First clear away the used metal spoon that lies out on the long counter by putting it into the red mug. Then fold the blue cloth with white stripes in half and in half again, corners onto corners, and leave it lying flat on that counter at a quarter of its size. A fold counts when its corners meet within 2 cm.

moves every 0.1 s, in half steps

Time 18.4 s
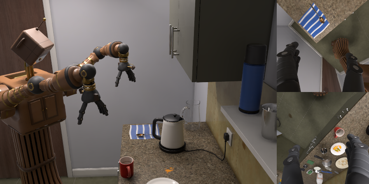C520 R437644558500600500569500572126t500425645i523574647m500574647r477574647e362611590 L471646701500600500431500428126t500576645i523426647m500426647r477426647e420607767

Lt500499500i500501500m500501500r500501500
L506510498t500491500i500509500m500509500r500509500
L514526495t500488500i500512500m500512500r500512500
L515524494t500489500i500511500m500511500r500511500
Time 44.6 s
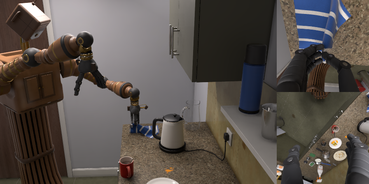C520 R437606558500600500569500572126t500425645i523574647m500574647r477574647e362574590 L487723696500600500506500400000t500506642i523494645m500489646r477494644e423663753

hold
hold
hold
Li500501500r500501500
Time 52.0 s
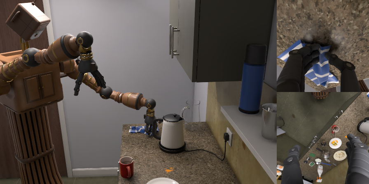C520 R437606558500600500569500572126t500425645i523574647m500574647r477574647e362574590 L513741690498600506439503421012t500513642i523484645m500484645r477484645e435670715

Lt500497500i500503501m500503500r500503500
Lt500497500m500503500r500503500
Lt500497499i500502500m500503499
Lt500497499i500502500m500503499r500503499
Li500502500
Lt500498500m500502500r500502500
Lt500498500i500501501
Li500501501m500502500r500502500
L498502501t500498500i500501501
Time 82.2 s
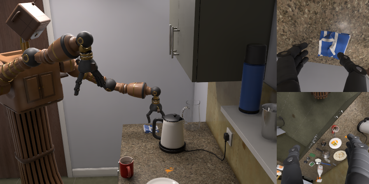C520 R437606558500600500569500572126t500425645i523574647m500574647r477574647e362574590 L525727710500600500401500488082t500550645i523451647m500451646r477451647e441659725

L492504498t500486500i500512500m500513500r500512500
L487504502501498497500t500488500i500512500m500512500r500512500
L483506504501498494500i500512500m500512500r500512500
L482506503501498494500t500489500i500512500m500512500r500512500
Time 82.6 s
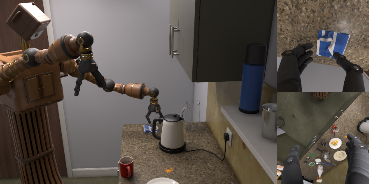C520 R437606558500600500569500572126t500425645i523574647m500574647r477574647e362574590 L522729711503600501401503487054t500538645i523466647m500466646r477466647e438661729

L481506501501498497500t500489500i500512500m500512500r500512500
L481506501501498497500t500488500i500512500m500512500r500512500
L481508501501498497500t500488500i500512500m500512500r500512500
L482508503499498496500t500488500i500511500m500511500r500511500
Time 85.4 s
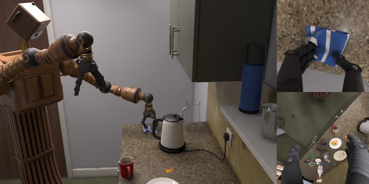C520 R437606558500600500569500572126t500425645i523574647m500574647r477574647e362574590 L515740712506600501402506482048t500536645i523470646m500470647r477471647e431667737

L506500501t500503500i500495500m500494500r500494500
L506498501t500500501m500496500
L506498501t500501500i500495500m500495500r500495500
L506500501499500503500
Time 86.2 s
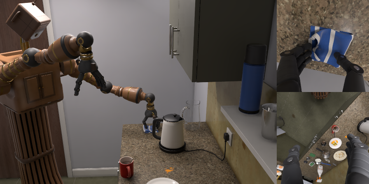C520 R437606558500600500569500572126t500425645i523574647m500574647r477574647e362574590 L517740712504600501402504482062t500541645i523461646m500461647r477461646e433666734

L506498501t500505500i500496500m500496500r500496500
L506498501t500505500i500495500m500496500r500496500
L506500501m500496500r500496500
L506500501t500504500i500495500m500495500r500495500
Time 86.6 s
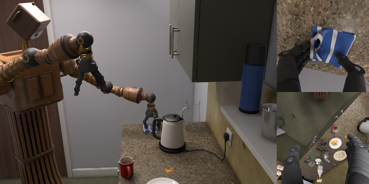C520 R437606558500600500569500572126t500425645i523574647m500574647r477574647e362574590 L518740713504600501402504482072t500546645i523456646m500456647r477456647e434666732

L504498502t500504500
L504498502499500503500t500506500i500495500m500495500r500495500
L504496502t500504500i500497500r500497500
L503478501500500500500m500498500
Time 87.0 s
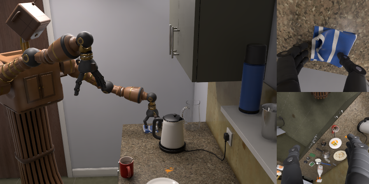C520 R437606558500600500569500572126t500425645i523574647m500574647r477574647e362574590 L519739713503600501402503482082t500551645i523451647m500451647r477451647e435665730

L504458499
L514446493499506503500
L523444484498512508500
L518464487499510506500
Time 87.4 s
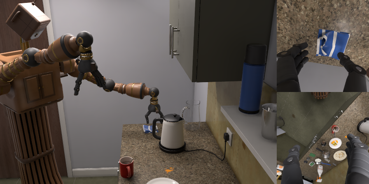C520 R437606558500600500569500572126t500425645i523574647m500574647r477574647e362573590 L523728711500600500401500488082t500551645i523451646m500451647r477451647e439661729

L505488494
R500500500
hold
hold
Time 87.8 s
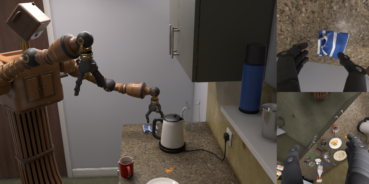C520 R437606558500600500569500572126t500425645i523574647m500574647r477574647e362574590 L523727711500600500401500489082t500551645i523451646m500451647r477451647e439660728

hold
hold
L497502499t500490500i500509500m500508500r500508500
L493504500500504500500t500487500i500512500m500512500r500512500
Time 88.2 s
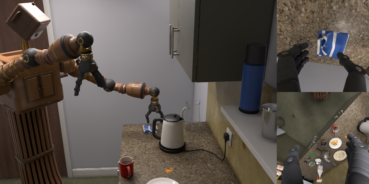C520 R438606558500600500569500572126t500425645i523574647m500574647r477574647e362574590 L523728710500600500401500489079t500549645i523453647m500452647r477452647e439660728

L487504499501506497500i500512500m500511500r500512500
L483506497499508496500t500493500i500512500m500512500r500512500
L483508497499508496500t500491500i500512500m500512500r500512500
L485508496501508497500t500489500i500512500m500512500r500512500
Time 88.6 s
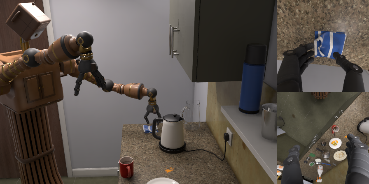C520 R437606558500600500569500572126t500425645i523574647m500574647r477574647e362574590 L519730710503600500400503495049t500536645i523470647m500469647r477470647e436663732

L483508497501508497500t500488500i500511500m500512500r500511500
L483508497501508497500t500488500i500505500m500506500r500505500
L483506497501508497500t500494500i500504500m500505500r500504500
L482506495498508497500i500501500m500501500r500501500
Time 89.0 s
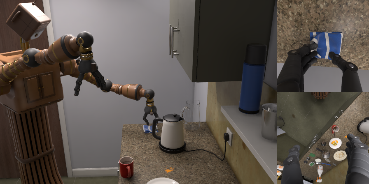C520 R438606558500600500569500572126t500425645i523574647m500574647r477574647e362574590 L516731709505600500400505500030t500525645i523477647m500477647r477477647e433664737

L483508497498508497500t500497499i500503500m500503500r500503500
L483510497501508497500t500499500i500501500m500501500r500501500
L483514497501506497500t500495498i500502499m500503499r500502499
L485518496501506497500t500499500i500499500m500500499r500501500
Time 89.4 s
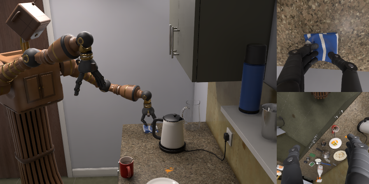C520 R437606558500600500569500572126t500425645i523574647m500574647r477574647e362574590 L512734708508600500401508507025t500523644i523480646m500480646r477479646e430666741

L492522498i500499500m500499500r500500501
L496524498499502498500r500499501
L497520499
L498516501t500502500i500498500m500497500r500498499
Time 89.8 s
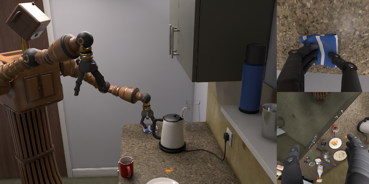C520 R438606558500600500569500572126t500425645i523574647m500574647r477574647e362574590 L512739708509600499401509508026t500523645i523479646m500479647r477479647e428668740

L503508501501500502500
L504500499t500504500i500496500m500496500r500496500
L504500499499500503500t500505500m500497500r500496500
L504500499t500506500i500496500m500496500r500496500
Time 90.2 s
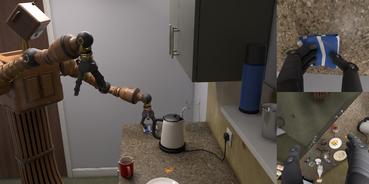C520 R437606558500600500569500572126t500425645i523574647m500574647r477574647e362574590 L513740708507600499401507508034t500527645i523475646m500475647r477475647e429668738

L506500498t500507500i500496500m500496500r500496500
L506500501501500502500t500507500i500496500m500496500r500496500
L506500501t500508500i500496500m500496500r500496500
L504500499t500508500i500495500m500496500r500495500
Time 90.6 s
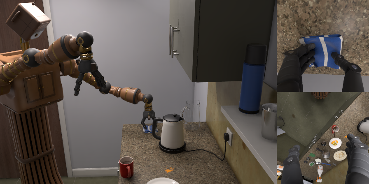C520 R437606558500600500569500572126t500425645i523574647m500574647r477574647e362574590 L514740708506600500401506508046t500534644i523470646m500470647r477470647e430668736

L506498498500500500500t500508500m500496500r500496500
L506498501t500508500i500495500m500495500r500495500
L506500501t500507500i500496500r500496500
L506500501500500500500i500494500m500494500r500494500
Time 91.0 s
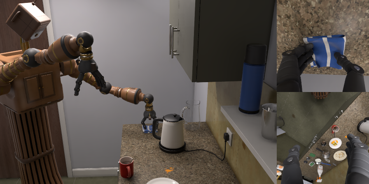C520 R437606558500600500569500572126t500425645i523574647m500574647r477574647e362574590 L515740708506600500400506508058t500541644i523465646m500465647r477465647e431668734

L504498499
L504500499499500503500t500504500i500495500m500494500r500495500
L504500499t500501500m500496500
L506498498t500502500i500495500m500495500r500495500
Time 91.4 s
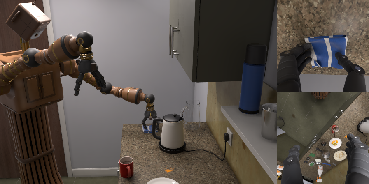C520 R438606558500600500569500572126t500425645i523574647m500574647r477574647e362574590 L516740707504600499400504508067t500544644i523460646m500460647r477460647e433667732

L506500498
L504500499t500503500i500495500m500496500r500495500
L506498501i500496500m500496500r500496500
L506498501t500504500i500496500
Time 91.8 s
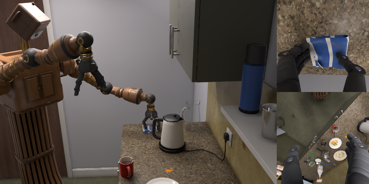C520 R437606558500600500569500572126t500425645i523574647m500574647r477574647e362574590 L518740707504600499400504508074t500546644i523455646m500455647r477455647e433667730

L504500499t500504500i500496500m500496500r500496500
L504500499
L506498501501500502500t500505500i500496500m500495500r500495500
L506494501
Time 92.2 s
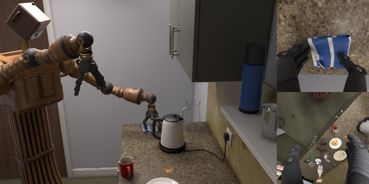C520 R437606558500600500569500572126t500425645i523574647m500574647r477574647e362574590 L519740707503600500400503508082t500551645i523451647m500451647r477451647e435666728

L504478499
L501462502500498500500
L505454507498490501500i500499500
L510458510499480503500
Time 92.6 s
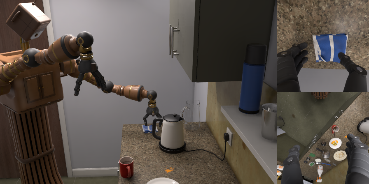C520 R437606558500600500569500572126t500425645i523574647m500574647r477574647e362574590 L520732708503600500400503503085t500552645i523450647m500449647r477449647e436664730

L516466513501476504500
L515476511499474506500
L509486506501484504500
L504496502
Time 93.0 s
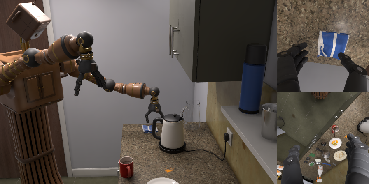C520 R438606558500600500569500572126t500425645i523574647m500574647r477574647e362574590 L523728710500600500401500488086t500553645i523449647m500449647r477449647e439660728

L500500500500500500500
hold
Lt500495500i500504500m500504500r500504500
L496500501500498500500t500487500i500512500m500512500r500512500
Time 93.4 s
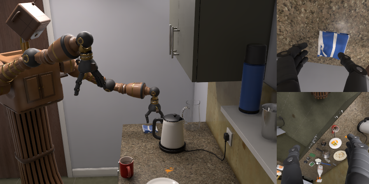C520 R437606558500600500569500572126t500425645i523574647m500574647r477574647e362574590 L523728710500600500401500488082t500551645i523451647m500451647r477451647e439660728

L492502503501494497500i500512500r500512500
L488504504501490497500i500512500m500512500r500512500
L485506506501488497500t500495500i500512500m500512500r500512500
L483506507501488497500t500495500i500512500m500512500r500512500
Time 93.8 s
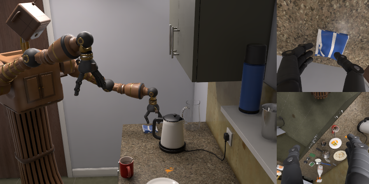C520 R437606558500600500569500572126t500425645i523574647m500574647r477574647e362574590 L520729711502600501402502481056t500540645i523467647m500466647r477466647e437662732

L482506505501488497500t500489500i500512500m500512500r500512500
L483506504501488497500t500488500i500512500m500513500r500512500
L483508504501488497500t500488500i500505500m500506500r500505500
L482508505501488497500t500488500i500505500m500506500r500505500
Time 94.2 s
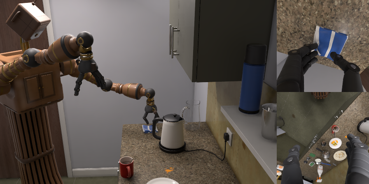C520 R438606558500600500569500572126t500425645i523574647m500574647r477574647e362574590 L516731712504600502404504472032t500528645i523478647m500478647r477478647e433663737

L482506505501488497500t500498500i500502500m500502500r500502500
L483506507501488497500t500496499i500505499m500505499r500505499
L485506506502488499500t500498500i500501500m500501500r500501500
L483508504502486499500t500495499i500502499m500502499r500502499
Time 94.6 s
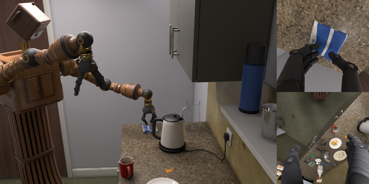C520 R437606558500600500569500572126t500425645i523574647m500574647r477574647e362574590 L513732713506600503407506463024t500524644i523481646m500481647r477481646e430664742

L482508503501486497500t500498500i500500501m500499500r500500501
L483512504499488498500i500501500m500501500r500501500
L486516505499492498500t500495498i500503499m500503499r500503499
L491520504501494497500t500499500i500501500m500501500r500501500
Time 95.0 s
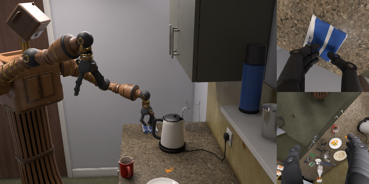C520 R437606558500600500569500572126t500425645i523574647m500574647r477574647e362574590 L510735714507600503411508456021t500521644i523482646m500482646r477482646e428664746

L494524502t500496500i500502500m500501500r500502500
L497522499t500494498i500503499m500502499r500503499
L500516500t500503501i500496500m500495500r500496500
L501508502499500503500m500495501
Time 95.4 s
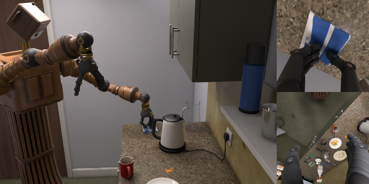C520 R438606558500600500569500572126t500425645i523574647m500574647r477574647e362574590 L509740714507600504411508455019t500519644i523482646m500482646r477482646e427666744

L504500502t500507502i500493501m500494501r500493501
L505498504t500507501i500495500m500496500
L505500504498500501500t500507500i500495500m500496500r500496500
L504500502t500508500i500496500m500496500r500496500
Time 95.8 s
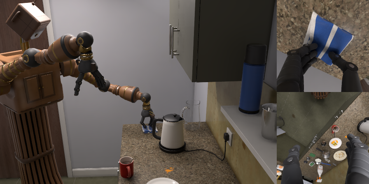C520 R437606558500600500569500572126t500425645i523574647m500574647r477574647e362574590 L510740715506600503411507454030t500525645i523477646m500477646r477477647e428666743

L504500502t500508500i500496500m500496500r500496500
L505500504501500502500t500508500i500496500m500495500r500495500
L505498504499500503500t500509500i500495500m500495500r500495500
L504500502t500508500i500495500m500495500r500495500
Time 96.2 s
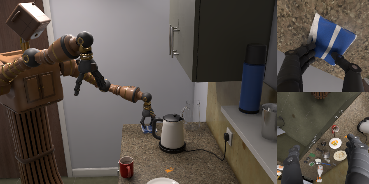C520 R437606558500600500569500572126t500425645i523574647m500574647r477574647e362574590 L511740715504600502411505454044t500533645i523472646m500472646r477472647e429666741

L505500504t500508500i500495500m500495500r500495500
L505498504t500503500i500496500m500496500r500496500
L504498502t500504500i500495500m500495500r500495500
L504500502t500502500m500496500
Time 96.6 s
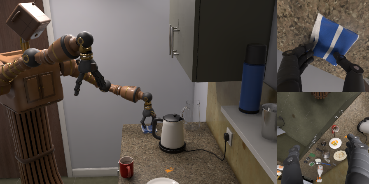C520 R437606558500600500569500572126t500425645i523574647m500574647r477574647e362574590 L513740716504600502411505454056t500539644i523466646m500466646r477466647e430666741

L505500504498500501500t500503500i500495500m500494500r500495500
L505500504t500501500m500496500r500496500
L504500502t500503500i500495500m500495500r500495500
L504498502i500496500m500496500r500496500
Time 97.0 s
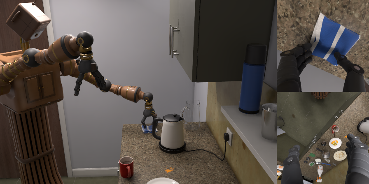C520 R438606558500600500569500572126t500425645i523574647m500574647r477574647e362574590 L514740717504600501411504454063t500541644i523461646m500461646r477461647e430666740

L507498503t500504500i500496500m500496500r500496500
Lt500504500i500496500m500496500r500496500
L504500502501500502500i500496500
L505500504t500504500i500495500m500496500r500496500
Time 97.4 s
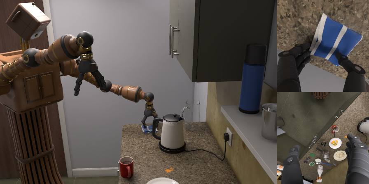C520 R437606558500600500569500572126t500425645i523574647m500574647r477574647e362574590 L515740717503600502411504454071t500545644i523456646m500457646r477457647e431665738

L504498502
L504500502t500505500i500495500m500495500r500495500
L505498504i500497500
L505498504498500501500t500506500i500495500m500495500r500495500
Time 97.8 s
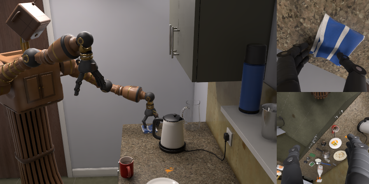C520 R437606558500600500569500572126t500425645i523574647m500574647r477574647e362574590 L516740718503600502411503454080t500549645i523452646m500452646r477452647e432665737

L505496504
L501482502
L502466499i500499500
L504456492500506500500m500499500r500499500
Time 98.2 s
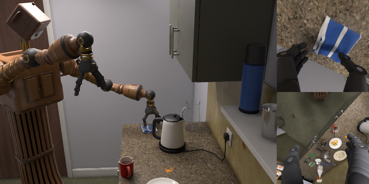C520 R438606558500600500569500572126t500425645i523574647m500574647r477574647e362574590 L517735718502600501411503455086t500553645i523449646m500449646r477449647e433663738

L511454485499514503500
L520462476498520504500
L521474471498522504500
L514486481499514503500
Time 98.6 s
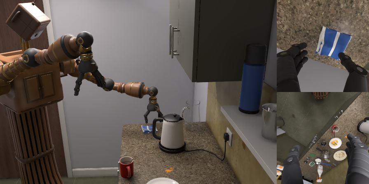C520 R438606558500600500569500572126t500425645i523574647m500574647r477574647e362574590 L521728713500600500405500468086t500553645i523449646m500449647r477449647e437661733

hold
hold
L497498502
hold
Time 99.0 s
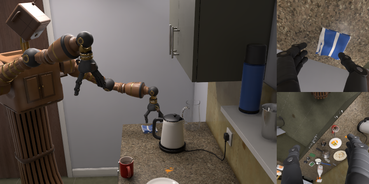C520 R437606558500600500569500572126t500425645i523574647m500574647r477574647e362574590 L520727713500600500405500469086t500553645i523449646m500449647r477449647e437661732

Lt500495500i500505500m500504500r500504500
L500500500500492500500t500487500i500512500m500512500r500512500
L498500501500484500500i500512500m500512500
L497502502500476500500i500512500m500512500r500512500
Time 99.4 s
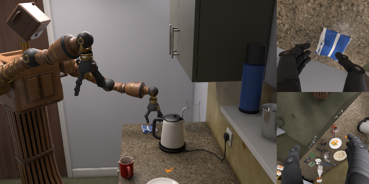C520 R438606558500600500569500572126t500425645i523574647m500574647r477574647e362574590 L520728713500600500408500461066t500543645i523459646m500459647r477459647e437661732

L496502501500468500500t500495500i500505500m500505500r500505500
L494500499500464500500t500496500i500505500m500505500r500505500
L494500499500464500500t500496500
L496502501500464500500t500495500r500503500
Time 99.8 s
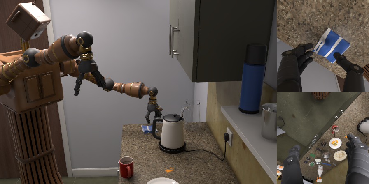C520 R437606558500600500569500572126t500425645i523574647m500574647r477574647e362574590 L519728713500600500422500438056t500539645i523465647m500465647r477465647e437661733

L494502502500464500500t500497500i500502500m500502500
L494502502500464500500t500498500i500501500m500501500
L497502502500466500500t500497500i500502500m500502500r500502500
L497502502500466500500t500499500i500501500m500501500r500501500
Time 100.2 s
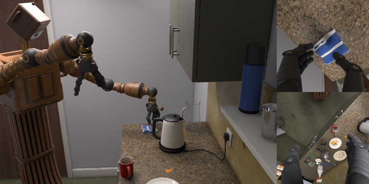C520 R437606558500600500569500572126t500425645i523574647m500574647r477574647e362574590 L519729713500600500439500421052t500536645i523466647m500466647r477466647e436662734

L496502501500464500500i500499500m500499500
L494500502500464500500i500499500m500499500
L494500502500464500500
L494502502500464500500
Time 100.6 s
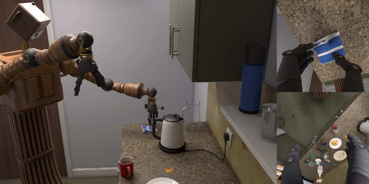C520 R438606558500600500569500572126t500425645i523574647m500574647r477574647e362574590 L518729713500600500463500407052t500536645i523466647m500466647r477466647e435662735

L496502501500464500500
L496502501500466500500
L496500501500466500500
L496500501500472500500
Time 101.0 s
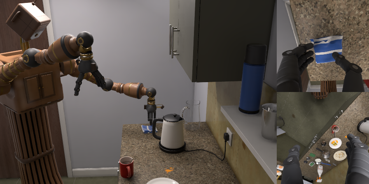C520 R438606558500600500569500572126t500425645i523574647m500574647r477574647e362574590 L517730713500600500492500400052t500536645i523466647m500466647r477466647e435662736

L497500502500480500500
L498500501
hold
L500500500500500500500
hold
Lt500496500i500504500m500504500r500505500
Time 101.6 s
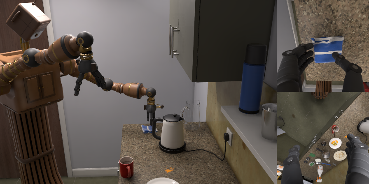C520 R438606558500600500569500572126t500425645i523574647m500574647r477574647e362574590 L516730713500600500499500400052t500536645i523466647m500466647r477466647e434662737

L498500501502508499500t500488500i500512500m500512500r500512500
L498500501502516499500i500512500m500512500r500512500
L499502503502526499500t500488500i500512500m500512500r500513500
L499502503503534498500t500489500i500505500m500505500r500506500
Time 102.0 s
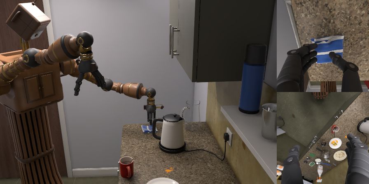C520 R437606558500600500569500572126t500425645i523574647m500574647r477574647e362574590 L516730714500600501490501400032t500526645i523476647m500476647r477477647e434663737

L499504503505536497500t500495500i500505500m500505500r500506500
L499504503505536497500t500495500i500505500m500505500
L499504503504536499500t500497499i500503499m500503499r500503499
L499504503504536499500t500498500i500503500m500503500r500501500
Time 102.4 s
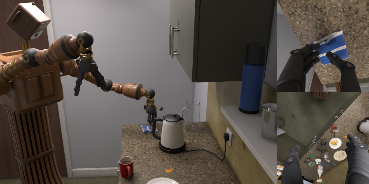C520 R437606558500600500569500572126t500425645i523574647m500574647r477574647e362574590 L517731714503600504460505408017t500518645i523483647m500483647r477484647e433663737

L499506503504536499500t500497499m500502499r500502499
L498508504503536498500t500501500i500499500m500499500r500499500
L498510504503536498500t500500501i500501500m500500501r500499500
L501516504503534498500r500499500
